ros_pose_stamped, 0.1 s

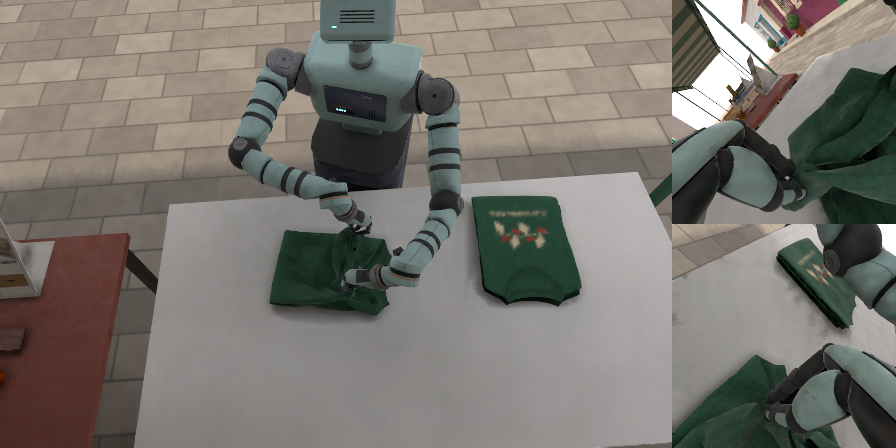R 441 87 126, 3 -22 -97, -17 96 -22, 1, tips 12 31 104, 17 42 105, 4 47 104. L 614 119 128, 4 -22 -98, -18 96 -22, 1, tips 13 -27 105, 18 -41 105, 1 -41 107. Base. Camera 1063 249 1284, -47 -17 -87, -27 96 -4
right_pose: {position: {x: 0.4406, y: 0.0870, z: 0.1265}, orientation: {x: -0.088, y: 0.990, z: -0.113, w: 0.006}}
right_gripper: {position: 0.0010}
right_thumb: {thumb_x: 0.0117, thumb_y: 0.0309, thumb_z: 0.1044}
right_index: {index_x: 0.0172, index_y: 0.0418, index_z: 0.1054}
right_middle: {middle_x: 0.0035, middle_y: 0.0472, middle_z: 0.1038}
left_pose: {position: {x: 0.6142, y: 0.1188, z: 0.1283}, orientation: {x: -0.090, y: 0.990, z: -0.110, w: 0.009}}
left_gripper: {position: 0.0007}
left_thumb: {thumb_x: 0.0133, thumb_y: -0.0273, thumb_z: 0.1053}
left_index: {index_x: 0.0183, index_y: -0.0406, index_z: 0.1050}
left_middle: {middle_x: 0.0015, middle_y: -0.0405, middle_z: 0.1069}
base: {forward: 0.0000, left: 0.0000, turn_left: 0.000}

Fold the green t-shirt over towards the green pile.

right_pose: {position: {x: 0.4389, y: 0.0973, z: 0.1100}, orientation: {x: -0.085, y: 0.987, z: -0.136, w: 0.010}}
right_gripper: {position: 0.0000}
right_thumb: {thumb_x: 0.0153, thumb_y: 0.0532, thumb_z: 0.0946}
right_index: {index_x: 0.0160, index_y: 0.0255, index_z: 0.0976}
right_middle: {middle_x: 0.0042, middle_y: 0.0430, middle_z: 0.1021}
left_pose: {position: {x: 0.6132, y: 0.1278, z: 0.1118}, orientation: {x: -0.085, y: 0.987, z: -0.137, w: 0.013}}
left_gripper: {position: 0.0000}
left_thumb: {thumb_x: 0.0153, thumb_y: -0.0536, thumb_z: 0.0949}
left_index: {index_x: 0.0155, index_y: -0.0249, index_z: 0.0974}
left_middle: {middle_x: 0.0046, middle_y: -0.0307, middle_z: 0.1010}
